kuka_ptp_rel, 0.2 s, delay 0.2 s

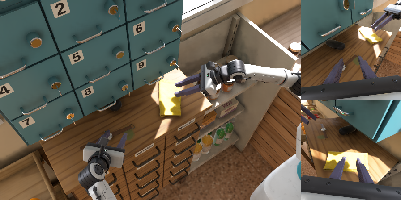R joints 87 19 -69 82 -106 56 13, 632 79 57, 51 63 -59, 78 -63 -1, 40. L joints -49 105 58 77 138 -63 -52, 572 411 90, 58 -57 -58, -71 -71 0, 55. Torso joints 354. Camera 75 568 1074, 47 -29 -83, -55 -84 -1

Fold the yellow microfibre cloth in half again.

R: PTP_REL {A1 0.96, A2 -3.48, A3 1.09, A4 -9.76, A5 4.26, A6 1.51, A7 -8.73}
R: GRIP(44.6)
